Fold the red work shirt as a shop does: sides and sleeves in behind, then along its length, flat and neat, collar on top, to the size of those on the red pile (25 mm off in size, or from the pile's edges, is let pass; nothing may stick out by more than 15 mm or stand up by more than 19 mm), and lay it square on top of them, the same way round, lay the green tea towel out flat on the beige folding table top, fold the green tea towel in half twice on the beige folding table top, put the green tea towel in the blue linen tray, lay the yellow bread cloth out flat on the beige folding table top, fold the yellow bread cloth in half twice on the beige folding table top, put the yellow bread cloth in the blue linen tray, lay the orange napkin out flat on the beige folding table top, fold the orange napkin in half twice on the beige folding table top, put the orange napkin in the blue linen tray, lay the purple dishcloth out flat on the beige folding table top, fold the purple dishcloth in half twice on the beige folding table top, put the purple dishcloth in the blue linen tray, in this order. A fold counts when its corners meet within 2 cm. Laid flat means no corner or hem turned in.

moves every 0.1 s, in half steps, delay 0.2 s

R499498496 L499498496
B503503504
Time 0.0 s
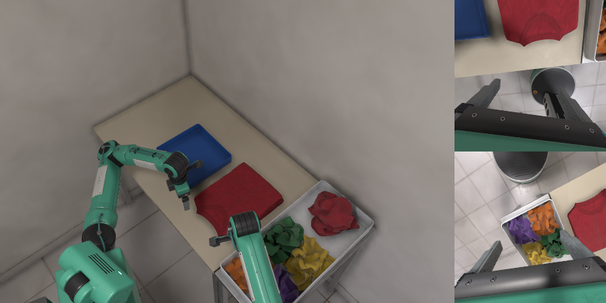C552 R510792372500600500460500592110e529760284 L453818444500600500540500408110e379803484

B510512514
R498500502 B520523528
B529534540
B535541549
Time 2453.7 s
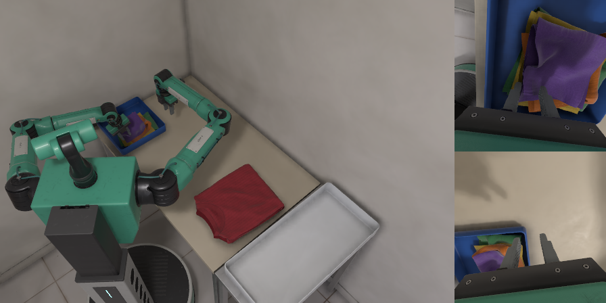C552 R422846588500600500571500430036e488795521 L364875570515598513573480566034e274810519

L498496498496500503500
L500496498495500505500
L500496498493500507500
L500494498493500509500
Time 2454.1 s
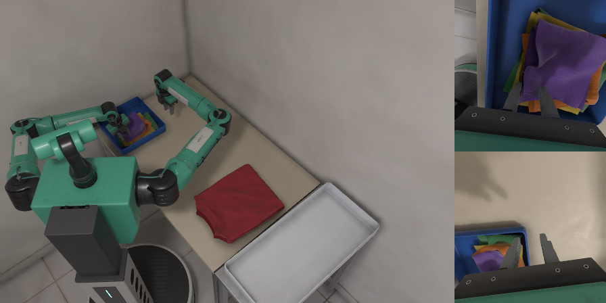C552 R422846587500600500571500430036e488795521 L364875570513598511573483566034e275809519

L498494498493500509500
L500496498495500507500
L500496498495500505500
hold
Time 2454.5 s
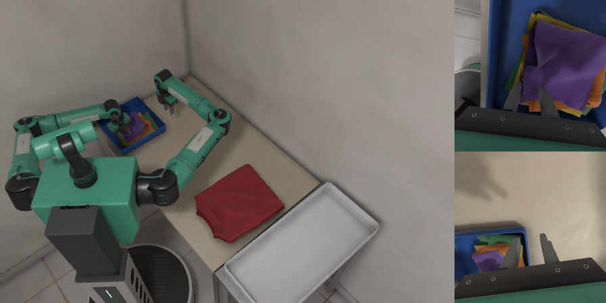C552 R422846587500600500571500430036e488795521 L364874570507600506574490567034e278808521

hold
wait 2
L500498498500500500503
hold
L500498498500500502496
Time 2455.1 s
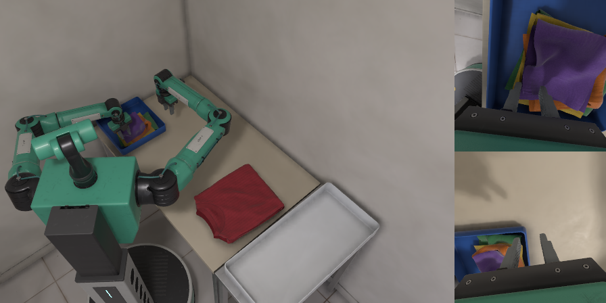C552 R422846587500600500571500430036e488795521 L364874570506600504574493567034e280808522

L500496500500500502493
L502494500498500502500
L502494500
L502494500498500502500
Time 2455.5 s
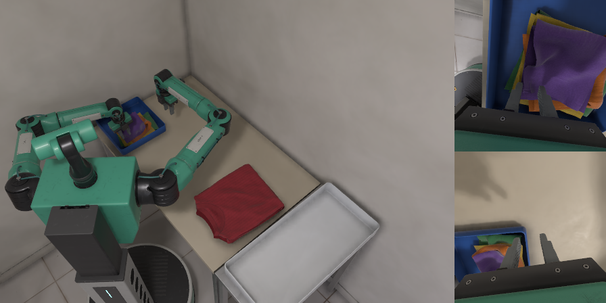C552 R422846587500600500571500430036e488795521 L364874570505600504574494567030e281807522

L500494500498500502493
L502496500497500505500
L502498500497500505500
L502498498497500505500
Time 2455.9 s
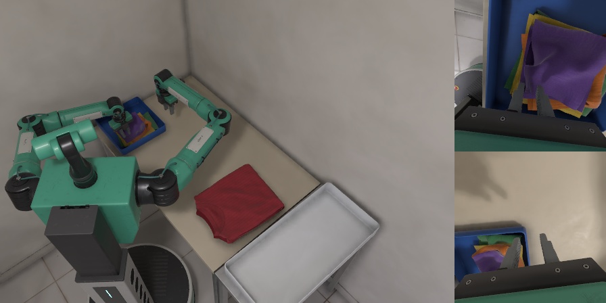C552 R422846587500600500571500430036e488795521 L364873571503600502574496567023e282807523

L500498498
hold
L498500498500500500503
hold
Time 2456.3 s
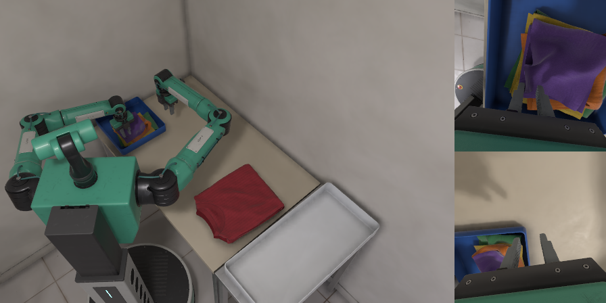C552 R422846587500600500571500430036e488795521 L365873571500600500574500567023e285806524

L500498498500500500496
hold
hold
hold
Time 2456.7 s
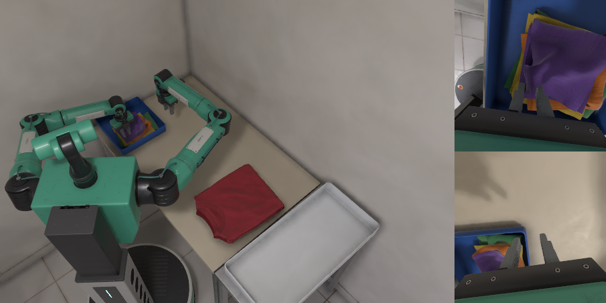C552 R422846587500600500571500430036e488795521 L365873571500600500574500567021e285806524

hold
L497500496
L497500496502500498500
L497500496
L497500496503500495500
L497500496
L497500496504500497500
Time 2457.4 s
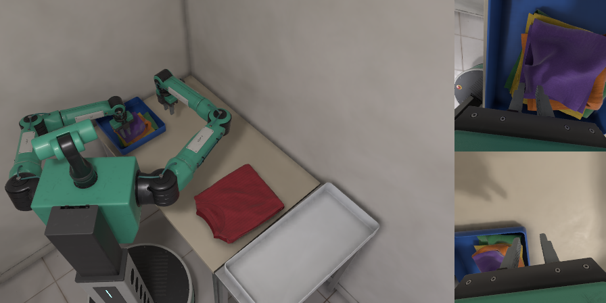C552 R422846587500600500571500430036e488795521 L365873571501600501574498567021e283807523

L498500498
L498502498502500498500
L498502498
hold
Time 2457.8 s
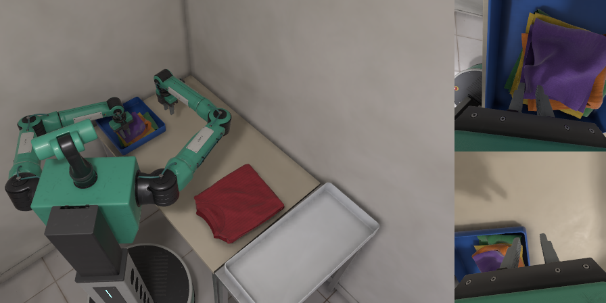C552 R422846587500600500571500430036e488795521 L364874571503600503574496567021e282807523

L499500496
L499500496
hold
hold
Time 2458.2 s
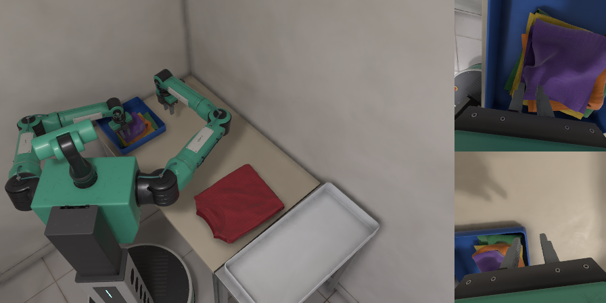C552 R422846587500600500571500430036e488795521 L364874570504600503574495567021e282807522

L498500498
L498500498500500500503
hold
L497498496500500500492
hold
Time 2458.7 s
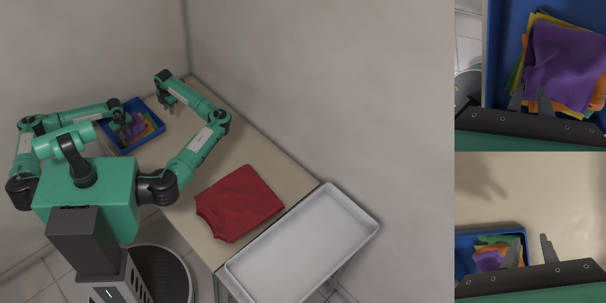C552 R422846587500600500571500430036e488795521 L364875570504600503574495567024e282808522

L497500496
L497500496
L497500494498500502494
L497500494
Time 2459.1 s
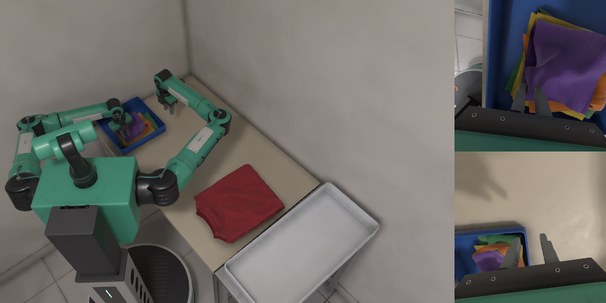C552 R422846587500600500571500430036e488795521 L364875570504600503574495567016e281808522

L497500496498500502500
L495500497498500502500
L497498496498500502497
L497498496498500502500
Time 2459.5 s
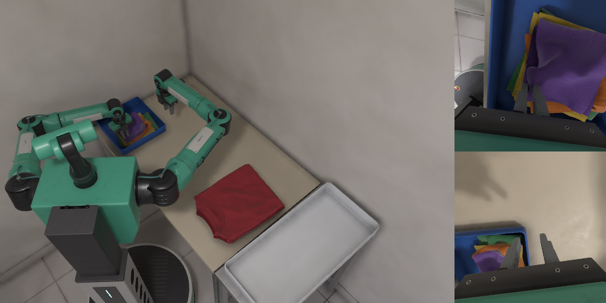C552 R422846587500600500571500430036e488795521 L363875570502600502574497567010e282808522

L497498496
hold
L497498496498500500500
L498498498
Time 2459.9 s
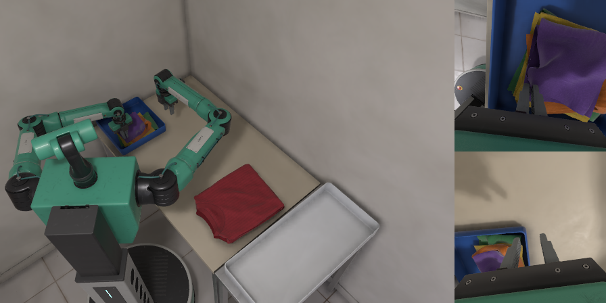C552 R422846587500600500571500430036e488795521 L363875569501600501574499567005e282807523

hold
hold
hold
L500498498502500500495
hold
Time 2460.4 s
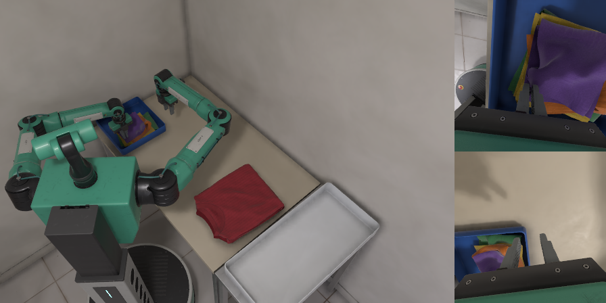C552 R422846587500600500571500430036e488795521 L363875569501600500574500567005e283807523

hold
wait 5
L497498496
L499498496
L501496496
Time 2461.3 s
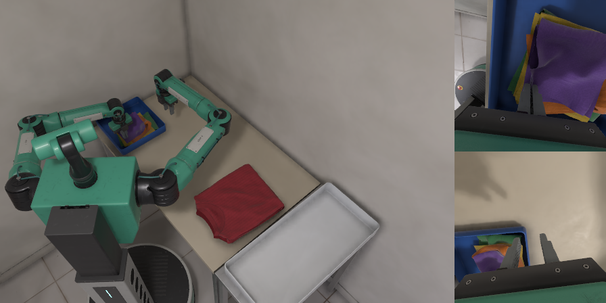C552 R422846587500600500571500430036e488795521 L363875569501600500574499567002e282807523

L501496494
L501496494
L501496492
L503494492
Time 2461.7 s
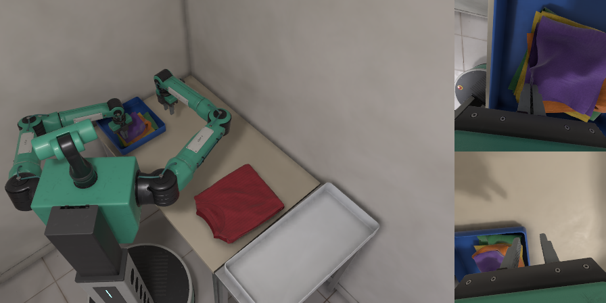C552 R422846587500600500571500430036e488795521 L363875569501600500574499567002e282807523

L503494494
L503496494
L503498492
L503500492
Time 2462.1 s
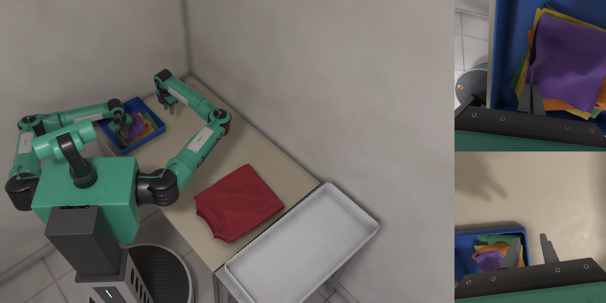C552 R422846587500600500571500430036e488795521 L364874568501600500574499567002e282807523

L503500492
L503498492
L503498494
L503498494
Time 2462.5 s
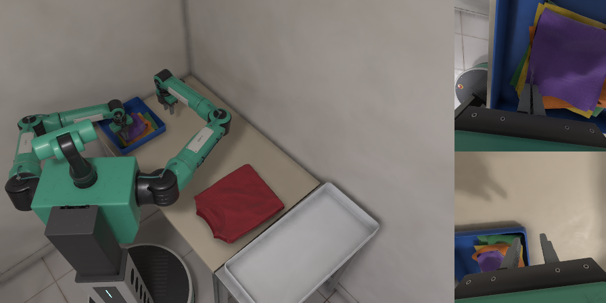C552 R422846587500600500571500430036e488795521 L365875566501600500574499567002e282807523

L503498492
L503498492
L503498492
L503498494
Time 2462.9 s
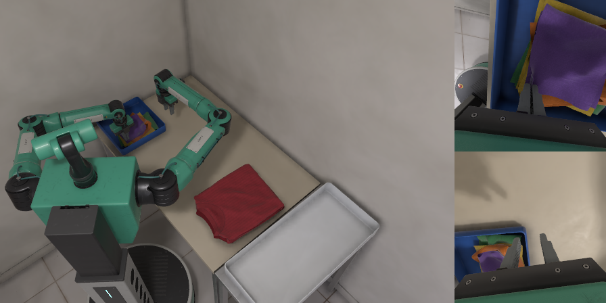C552 R422846587500600500571500430036e488795521 L365874565501600500574499567002e283807523

L501498494
L501498496
L499500496
hold
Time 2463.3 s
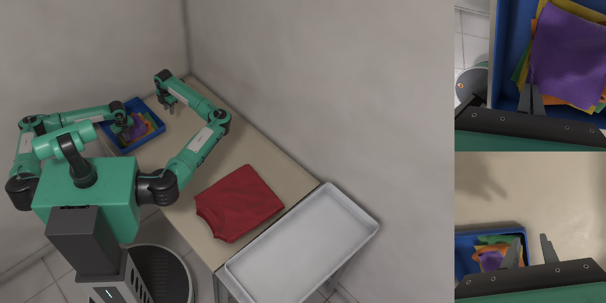C552 R422846587500600500571500430036e488795521 L366874564501600500574499567002e283807523

hold
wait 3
L497498496500500500514
L495498495500500500506
L493498493500500500496
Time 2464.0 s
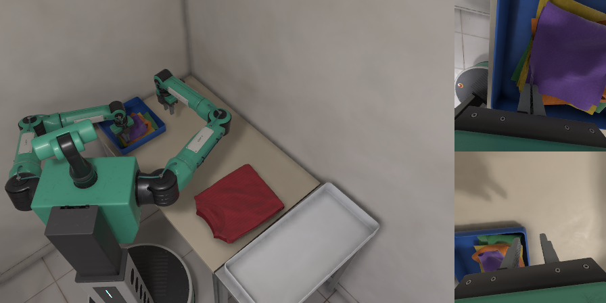C552 R422846587500600500571500430036e488795521 L366875564501600500574499567002e283807523

L493498493
L493500493500500500507
L493500493
L493498491500500500506
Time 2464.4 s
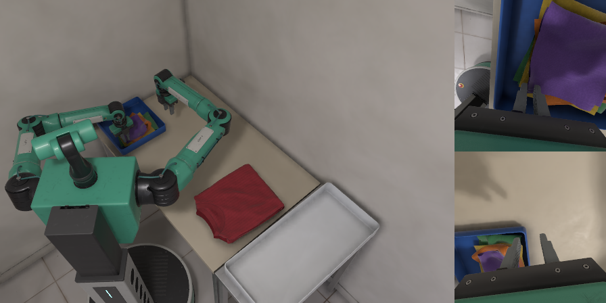C552 R422846587500600500571500430036e488795521 L365875563501600500574499567012e282807522

L493498491
L493498493500500500504
L493498493
hold
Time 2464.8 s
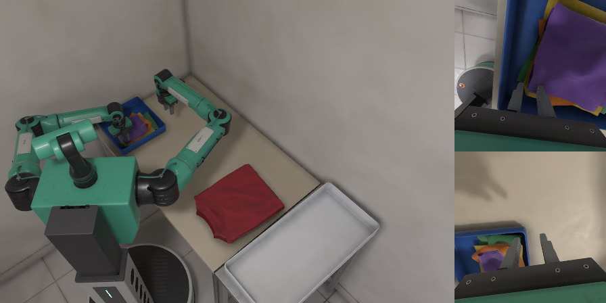C552 R422846587500600500571500430036e488795521 L364875562501600500574500567029e280808522

L497498496
hold
hold
R495500497500502500503 L497494496500500500504
R491502493500502500496 L497488496
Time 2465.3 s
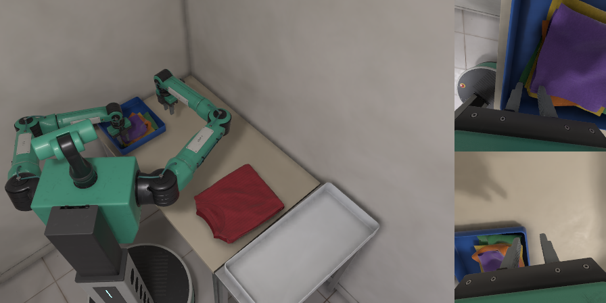C552 R422846587500600500571500430036e488795521 L363875561501600500574500567029e279807521

R482504488500502500500 L498476498500500500497
R476506483500504500490 L500468500
R471510480 L498464498502504500500
R469512480500504500500 L495466495504508501504
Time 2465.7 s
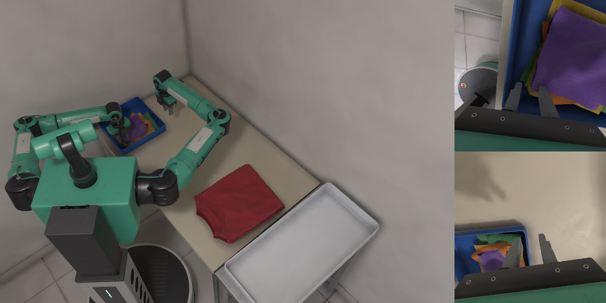C552 R421847587500600500570500429032e488795522 L363873561500600500574500567030e279806521

R469512480500504500500 L493470491508518501500
R471512482500506500500 L493474491512526500505
R473512481 L490480487512530502500
R473512481500504500503 L490484487512530502500
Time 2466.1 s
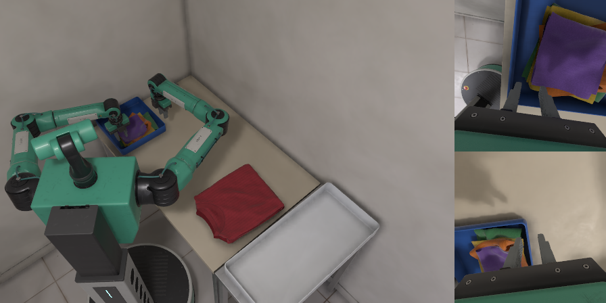C552 R415849583500600500568500427029e486797523 L362866561500600503578498562034e277803521

R473512481 L492486487512530502500
R475514481500504500494 L490486487512528500504
R477514483 L492486485514530500500
R477514483500502500500 L492488485514530502503
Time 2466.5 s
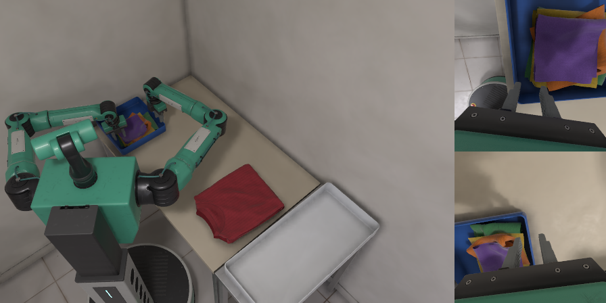C552 R408853579500600500566500425029e483799524 L360862558501599513591494541040e271799520

R478512485 L492492485512530502500
R480514485 L492494485512528500500
R482516486 L492494485512530500500
R484516484500500500503 L494494485512530502505
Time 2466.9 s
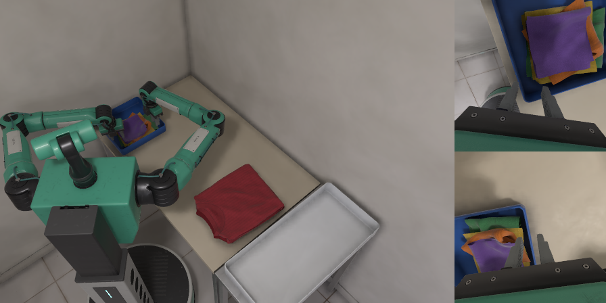C552 R404856576500600500564500424026e481801524 L358860555504597522598492519043e266797517

R484516486 L492496485514530502500
R484516486500500500495 L494498485514528500500
R484512488 L492498485510524501500
R486510490 L494498489508522501500
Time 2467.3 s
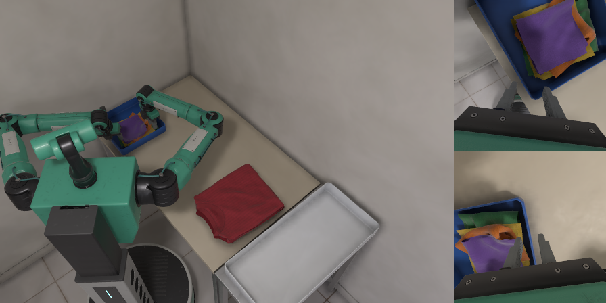C552 R401859574500600499564500424029e480802525 L357860553508595530600492499048e263797515

R493506493 L497498492506516501500e487492494
R497504494e494498503 L499498494504510501505
hold
R500498498
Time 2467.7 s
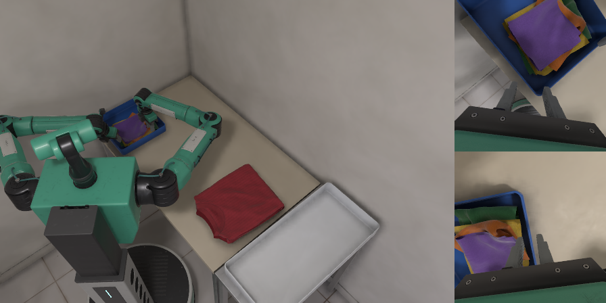C552 R398862572500600499565500424024e479804525 L356860551513593534598493483048e259796513

L500500498500500500497
hold
L500498498
hold
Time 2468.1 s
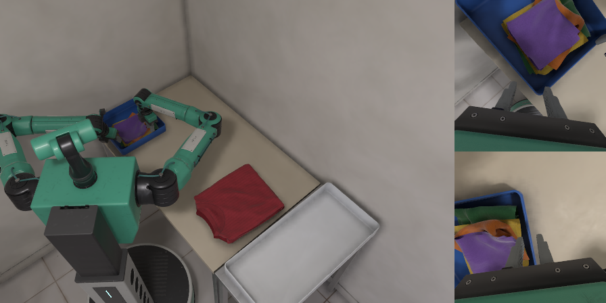C552 R398862572500600499564500424024e478803525 L356860551513593535598493481050e259795513

hold
hold
R500498498
R498498500
hold
R498498500
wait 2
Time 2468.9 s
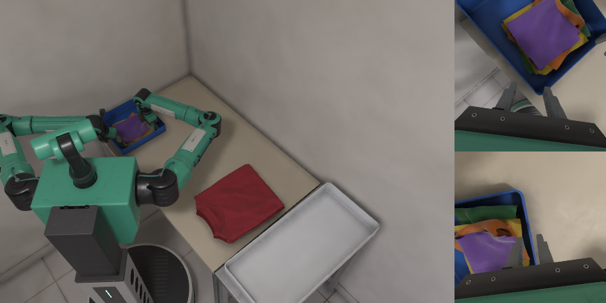C552 R398862572500600499564500424024e478803525 L356860551513593535598493481050e259795513

R502498498502500500504 L502500500500502500503
R502500498502500500505 L502502502498504500492
L505504505496508503500
R502502500500500500506 L507506509495512505491
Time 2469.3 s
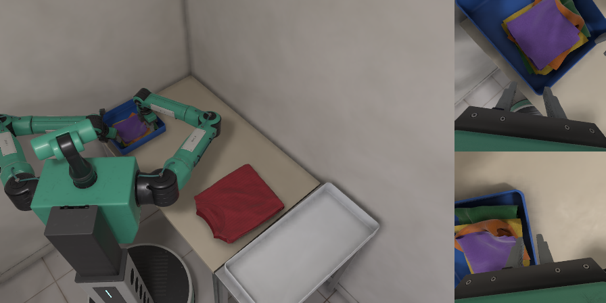C552 R398862572500600500565500424029e478803525 L356860551513593534598493481052e259795513

R502504500 L508508513495516505500
R502504500500500500506 L508508515493518505492
R502504498 L508508515493518507500
R502504498500500500506 L510510515493518507491
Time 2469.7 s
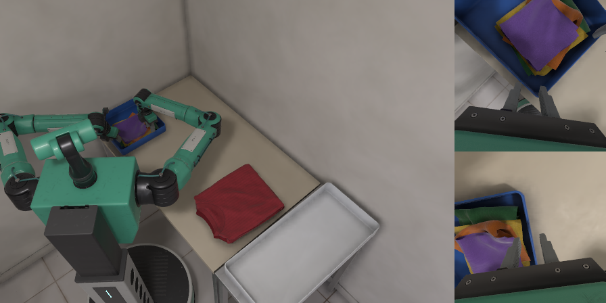C552 R398863573500600500565500424035e478803525 L357861553513594530596495473034e261795514

R504504497 L510510515491518507500
R504504497500500500505 L510510513491520505493
R502504498 L508510513493520505500
R500506498500500500504 L506510513493518507497
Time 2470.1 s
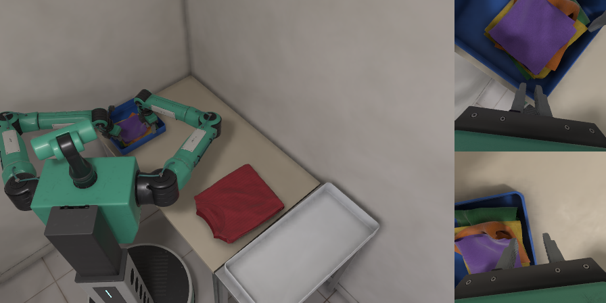C552 R398864573500600500565500424047e478804525 L359864557512597522592498461017e265794517

R500506498 L508510513493516507500
R502508498 L508512513493516505495
R502510498 L508514511494512503500
R500512498 L508514511496510503500
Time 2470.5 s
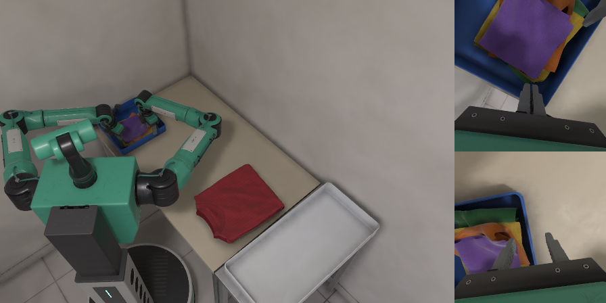C552 R398866573500600500565500424056e478805525 L361866560510598515586499449003e269795519

R500512498 L507516509497510505500
R500512498 L507518509497508505500
R500512498 L507518507498506502500
R500512498 L505518507498506500500
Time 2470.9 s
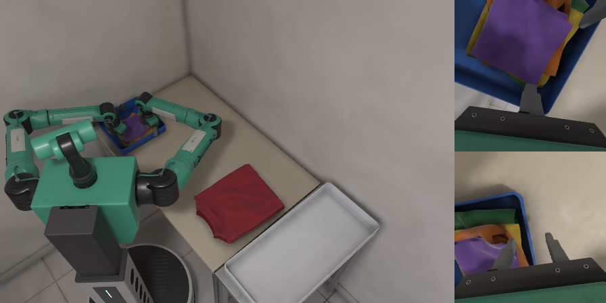C552 R399868573500600500565500424056e478806525 L362870562509599510581499442000e274796521

R500510498 L505518505
R500510498 L503518504
R500508498 L502516502
R500506498 L500514500
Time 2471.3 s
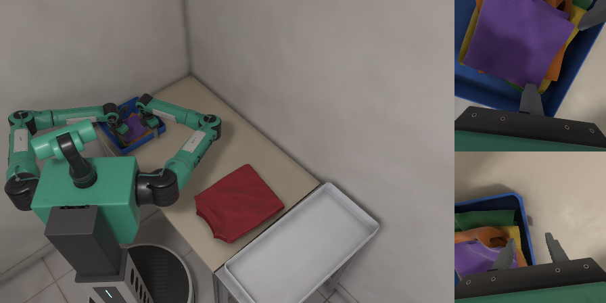C552 R399872573500600500565500424056e478808525 L364874564508599508579499438000e277799522

R500504498 L502510500
R500502498 L500506498
hold
hold
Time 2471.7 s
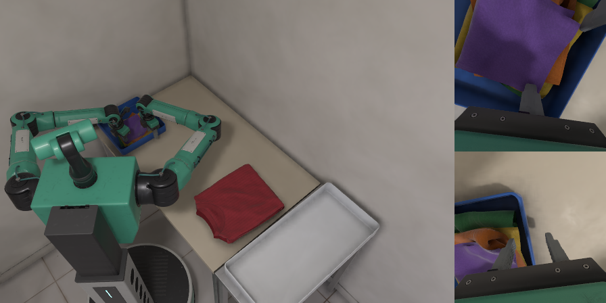C552 R399873573500600500565500424056e478808524 L364877565508599508579499438000e277800522

L500498498
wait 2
L500500498
hold
L500502498
L502502498
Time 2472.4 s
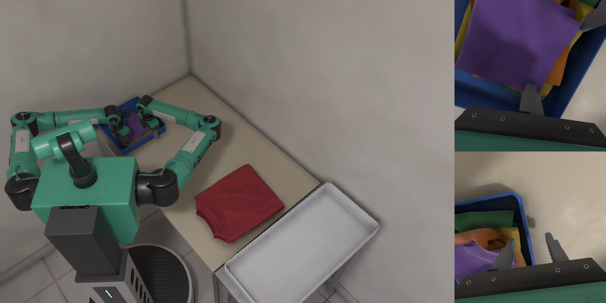C552 R399873573500600500565500424056e478808524 L364878565508599508579499439000e277801522

L502502498
L500502500
hold
L500502498
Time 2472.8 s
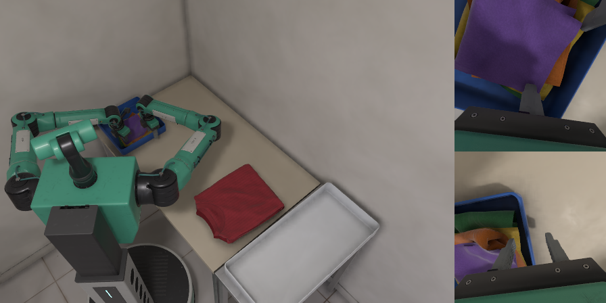C552 R399873573500600500565500424056e478808524 L364878565508599508579499438000e278801522

L500502498
L500502498
L500502498
hold
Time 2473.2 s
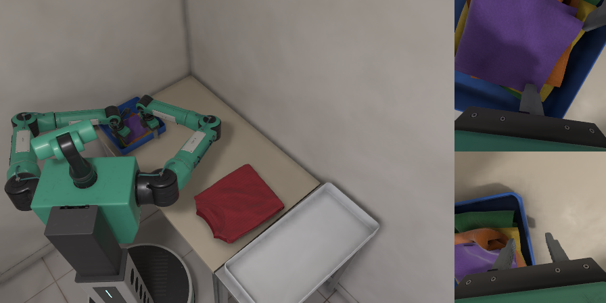C552 R399873573500600500565500424056e478808524 L364879565508599508579499439000e278802522

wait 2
R498498500
hold
R498498502
R496498503
R496498503
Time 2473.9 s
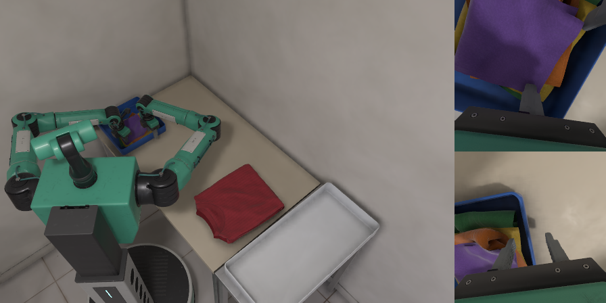C552 R398873573500600500565500424056e478808525 L364879565508599508579499439000e278802522

R496498501
R496496503
R496496503
R496496503
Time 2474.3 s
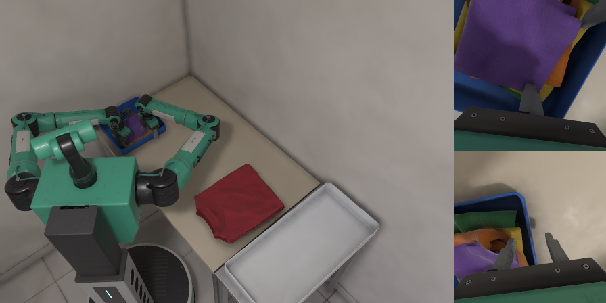C552 R398873574500600500564500424056e477808525 L364879565508599508579499439000e278802522

R498496502
R498494502
R498496502
R496496501
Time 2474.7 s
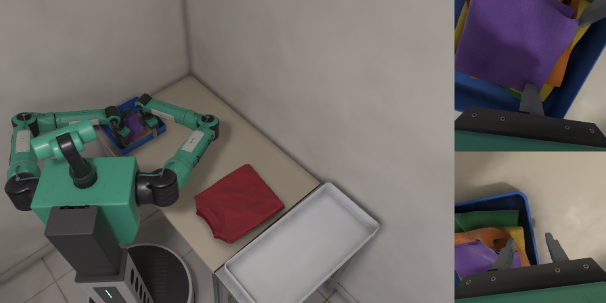C552 R397873575500600500565500424056e476808525 L364879565508599508579499439000e278802522

R498496500
hold
hold
hold
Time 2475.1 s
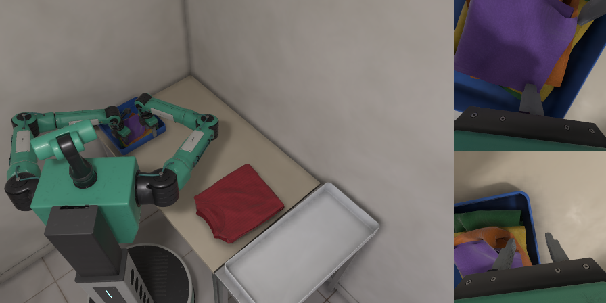C552 R397872575500600500565500424056e475808526 L364879565508599508579499438000e278802522

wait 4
L500498498
hold
L500500498
hold
hold
hold
R500500498500500500503 L500496498
R500500498500500500497 L500492500
R501498496 L500486500502500502500
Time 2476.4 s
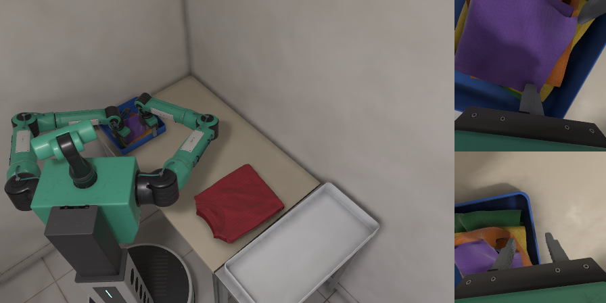C552 R397872575500600500565500424056e475808526 L364879565508599508579499438000e278802522

R503498494 L500480498
R503498492 L499474496
R501498492500500500495 L497472494500500500514
R501498492 L495472491502496498507
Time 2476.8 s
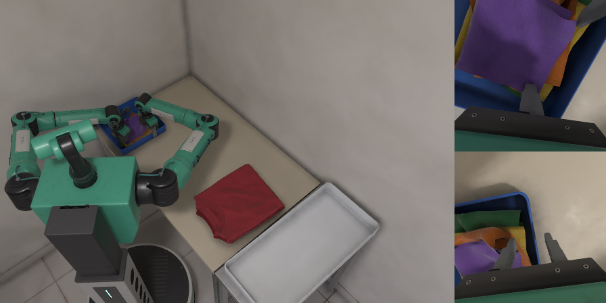C552 R397872575500600500565500424053e476808525 L364877565507599509579500438000e278800522

R501498492500500500496 L494474487506490497511
L492476483507484495500
R497498494500500500496 L491478481509482493507
R497500494 L489478479509480493500
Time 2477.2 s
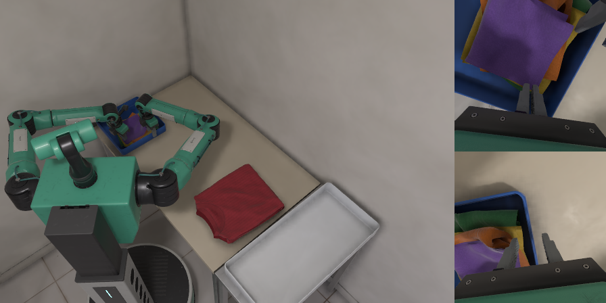C552 R398872574500600500564500424044e477808525 L363871563508599512582500442012e274797521

R497500494500500500496 L489480477509480493508
L489480477507480493500
R499498496500500500497 L489480477507480493508
R497500494 L489480477509480495500
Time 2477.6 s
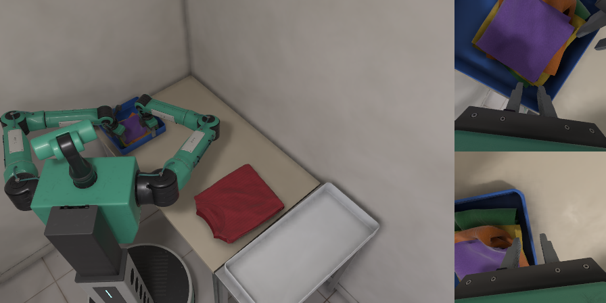C552 R397873573500600500564500424036e477808525 L361867559511597520589499455028e268796518

R497500494500500500496 L491482475509480495507
L489482475509480493500
R499498496 L489482477509480493506
L489482481507482495500
